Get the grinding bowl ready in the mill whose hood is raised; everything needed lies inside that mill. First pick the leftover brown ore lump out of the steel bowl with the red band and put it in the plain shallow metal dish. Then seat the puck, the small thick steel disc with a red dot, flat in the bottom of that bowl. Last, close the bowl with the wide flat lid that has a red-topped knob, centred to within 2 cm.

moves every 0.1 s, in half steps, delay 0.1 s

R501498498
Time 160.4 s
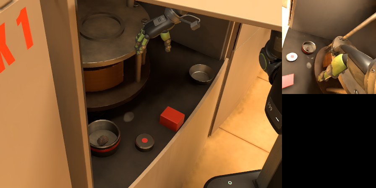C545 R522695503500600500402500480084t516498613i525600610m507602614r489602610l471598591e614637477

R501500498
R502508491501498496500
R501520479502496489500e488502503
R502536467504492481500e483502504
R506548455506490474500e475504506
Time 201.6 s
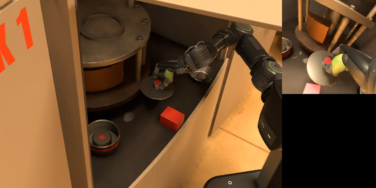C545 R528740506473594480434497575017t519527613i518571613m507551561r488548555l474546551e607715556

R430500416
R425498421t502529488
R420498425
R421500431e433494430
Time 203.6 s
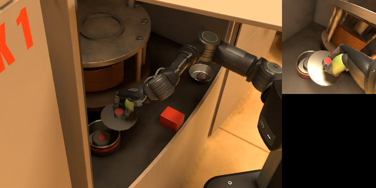C545 R495743474473594480434497575017t516528613i518571613m507551561r488548555l474546551e573707527

R449514459t507529488
R442520457
R451526469e478520446
R468530485
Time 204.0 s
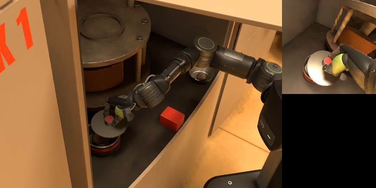C545 R485747467473594480434497575017t518527613i518571613m507551561r488548555l474546551e568708516

R484530500
R495526505
R503520505
R504512501
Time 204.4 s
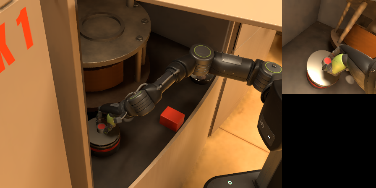C545 R480754465473594480434497575017t518527613i518571613m507551561r488548555l474546551e566712512

R504508499
R502510500t503523492i503479495
R502506500t501508498i501493499
Rt500499500i500501500
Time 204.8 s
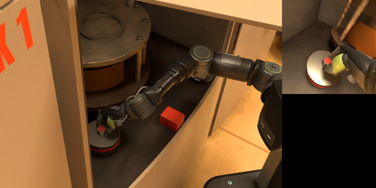C545 R480758466472594480434497575017t518527613i518571613m507551561r488548555l474546551e566713512

Rt500498500i500501500
R502502500t500498500i500501500
Rt500498500i500501500
Rt499494500i499505500m500500501r500500501l500500501
Rt498488500i498510499m500501503l500498502
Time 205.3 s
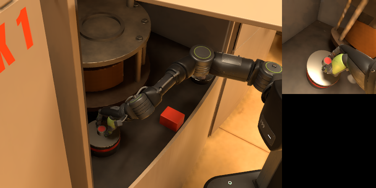C545 R480759466472594480434497575021t519525613i518574613m507551561r488548555l474546551e566713512

Rt497487500m500500504r500499505l500499504
Rt497488500m500499506r500497505l500499503
Rt497491500m500499504r500499505
Rm500500502r500500504l500500503
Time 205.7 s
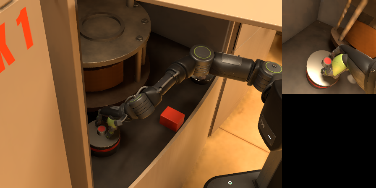C545 R480758466472594480434497575032t518517613i517580613m507551564r488547558l474544554e566713512

Rm500500502l500500503
Rt498497500r500500502
Rt498498500m500500502
Rt498499501m500500502l500500501
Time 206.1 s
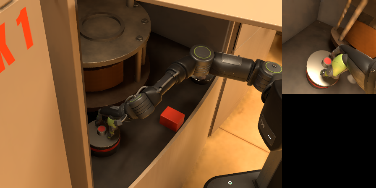C545 R480758466472594480434497575037t516512613i517580613m507550569r488546563l474544557e566713512

Rt498500501
Rt498501500
hold
R503500497t499502500
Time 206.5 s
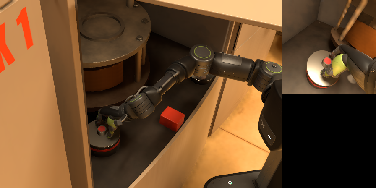C545 R480758466472594479434497575036t516513614i517581613m507550570r488546564l474544558e566713512

R504478499t499502500
R510450498t499502500
R531426490t501502500
R556416484e509472520
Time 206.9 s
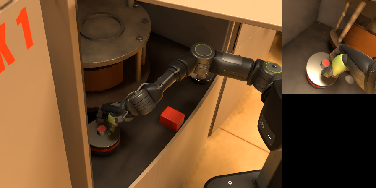C545 R480754466472594480434497575035t515515614i517581613m507550570r488546564l474544558e566711512

R573424480
R575438480
R562458483
R542472488
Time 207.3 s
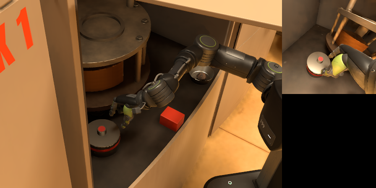C545 R495738462472594480434496575033t516516614i517581613m507550570r488546564l474544558e569705517

R521486493
R507494496
hold
hold
hold
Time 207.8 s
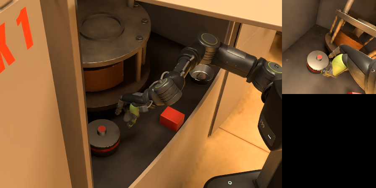C545 R499735461472594480434497575033t516516614i517581613m507550570r488546564l474544558e569703518

hold
R501500498
hold
hold
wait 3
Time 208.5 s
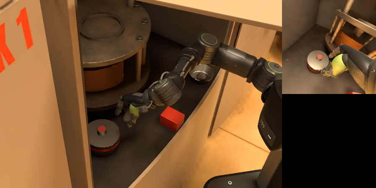C545 R499736461472594480434497575033t516516614i517581613m507550570r488546564l474544558e569703518

hold
hold
hold
hold
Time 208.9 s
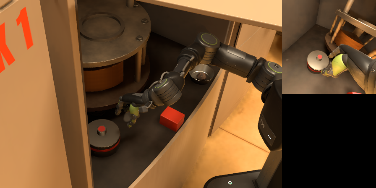C545 R499736461472594480434497575033t516516614i517581613m507550570r488546564l474544558e569703518

done
